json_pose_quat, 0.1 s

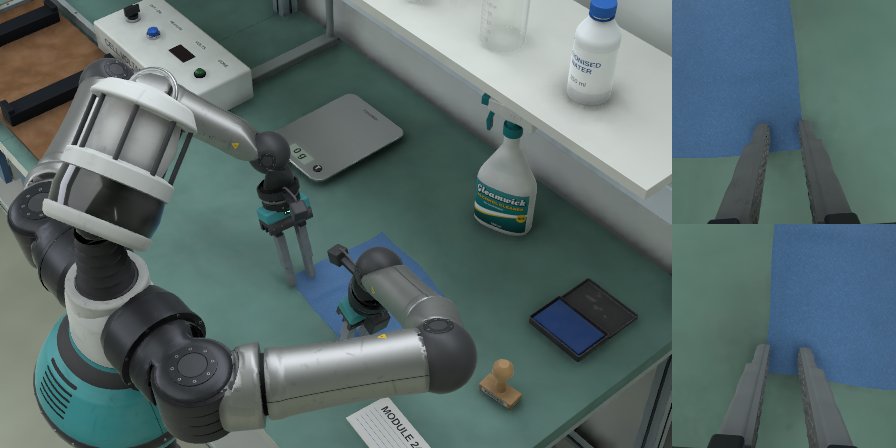R 380 -27 15, 3 30 -95, 99 -11 0, 25. L 397 138 15, -4 -35 -94, -99 11 0, 25. Camera -339 -921 1412, 43 56 -71, 78 -63 -2
{"right": {"position": [0.380, -0.027, 0.015], "rotation": [0.100, -0.736, -0.659, -0.113], "gripper": 0.025}, "left": {"position": [0.397, 0.138, 0.015], "rotation": [0.132, 0.658, -0.732, 0.119], "gripper": 0.025}}

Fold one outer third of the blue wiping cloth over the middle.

{"right": {"position": [0.379, -0.028, 0.009], "rotation": [0.100, -0.736, -0.660, -0.111]}, "left": {"position": [0.396, 0.139, 0.010], "rotation": [0.132, 0.657, -0.733, 0.118]}}
